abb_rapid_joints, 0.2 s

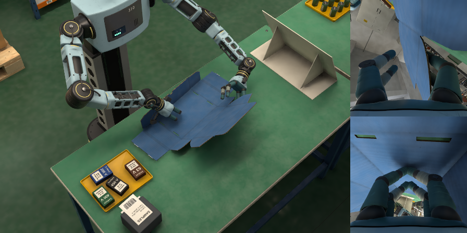R joints 72 34 -109 101 64 -29 -108, 441 13 826, 20 56 -81, -97 -2 -25, 0, tips 19 -6 130, 19 3 128, -19 5 131, -19 -5 131. L joints 34 35 -38 47 -35 67 17, 591 210 909, 42 -91 -6, 71 36 -60, 49, tips 18 32 131, 19 -33 131, -19 -32 131, -19 34 131. Torso joints 735. Base. Camera 1423 -817 2500, -46 39 -80, 65 76 -1
T_ROB_R: MoveAbsJ [72.0,33.8,-109.0,100.6,63.7,-29.1,-108.3], vmax, fine, tool0;
T_ROB_R: g_MoveTo 0.0;
T_ROB_R: Set_thumb [18.6,-6.3,130.3];
T_ROB_R: Set_index [18.6,2.5,128.2];
T_ROB_R: Set_middle [-18.6,4.8,131.2];
T_ROB_R: Set_ring [-18.6,-4.5,131.0];
T_ROB_L: MoveAbsJ [34.3,35.3,-37.6,47.5,-34.8,67.0,16.9], vmax, fine, tool0;
T_ROB_L: g_MoveTo 49.3;
T_ROB_L: Set_thumb [17.9,32.0,131.3];
T_ROB_L: Set_index [18.6,-33.5,131.3];
T_ROB_L: Set_middle [-18.6,-32.4,130.9];
T_ROB_L: Set_ring [-18.6,33.9,131.5];
Set_torso [734.6];
Set_base [0.0,0.0,0.0];

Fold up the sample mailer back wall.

T_ROB_R: MoveAbsJ [71.3,33.2,-109.5,98.9,64.6,-28.0,-109.6], vmax, fine, tool0;
T_ROB_R: g_MoveTo 0.2;
T_ROB_R: Set_thumb [18.6,19.1,114.8];
T_ROB_R: Set_index [18.6,-29.8,103.9];
T_ROB_R: Set_middle [-18.6,-32.3,101.5];
T_ROB_R: Set_ring [-18.6,32.0,101.4];
T_ROB_L: MoveAbsJ [35.2,35.5,-37.3,46.6,-36.0,72.1,10.1], vmax, fine, tool0;
T_ROB_L: g_MoveTo 48.0;
T_ROB_L: Set_thumb [17.8,31.2,131.2];
T_ROB_L: Set_index [18.6,-33.5,131.2];
T_ROB_L: Set_middle [-18.6,-33.2,131.0];
T_ROB_L: Set_ring [-18.6,28.9,131.3];
